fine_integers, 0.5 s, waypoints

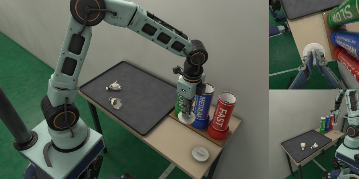R 362 -334 202, 0 0 -100, 99 -16 0, 9. Camera -214 -517 845, 60 46 -66, 56 -82 -6
36206,-33405,20167,23879,20366,-28,924

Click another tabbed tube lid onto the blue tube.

40105,-34003,29538,23899,20403,-27,740
